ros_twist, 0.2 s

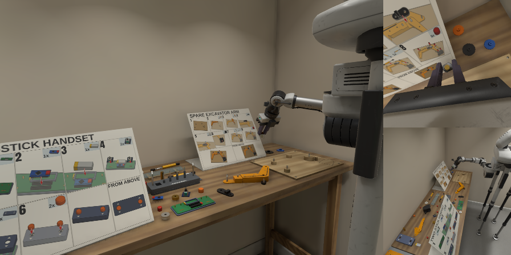R 760 -204 142, 53 -11 -84, -20 -98 0, 24. Base. Camera -87 680 379, 87 -46 -17, -47 -88 -3

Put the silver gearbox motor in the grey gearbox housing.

twist: {linear: {x: -0.012, y: 0.133, z: 0.000}, angular: {x: -0.04, y: 0.00, z: 0.30}}
gripper: {position: 0.000}
cmd_vel: {linear: {x: 0.000, y: 0.000}, angular: {z: 0.00}}
